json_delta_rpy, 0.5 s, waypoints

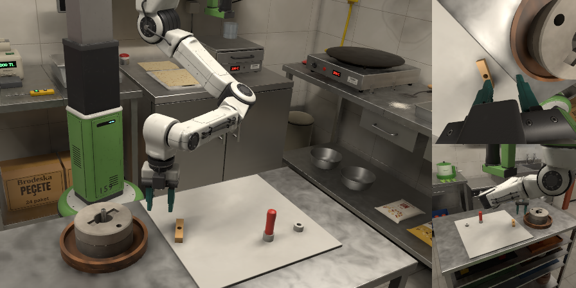R 692 -289 107, 0 0 -100, -74 -67 0, 46. Base. Camera 1466 -945 782, -60 67 -43, 72 69 7

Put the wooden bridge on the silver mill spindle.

{"arm": {"position": {"x": 27.9, "y": 54.6, "z": -43.2}, "rotation": {"roll": -0.2, "pitch": 0.1, "yaw": 8.0}}, "base": {"forward": -0.2, "left": 0.0, "turn_left": 0.1}}
